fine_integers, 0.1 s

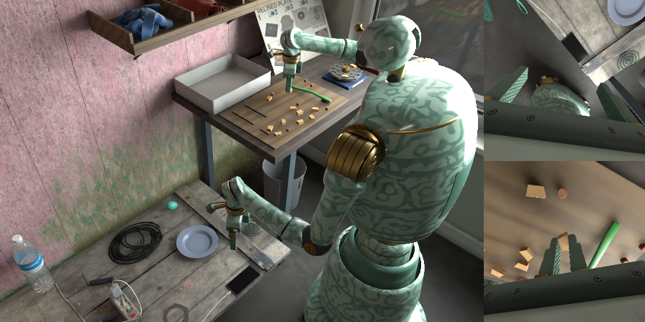R 588 -276 879, 0 0 -100, 47 -89 0, 15. L 422 292 630, 0 0 -100, 47 -88 0, 110. Base. Camera -139 991 1746, 46 -60 -66, -80 -61 0
58827,-27560,87911,-30489,-7523,44,1465,42176,29213,63007,-30478,-7598,33,11000,0,0,0

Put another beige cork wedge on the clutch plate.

57847,-31488,89952,-30520,-7389,53,851,42169,29194,63024,-30474,-7596,27,11000,-1,-1,2
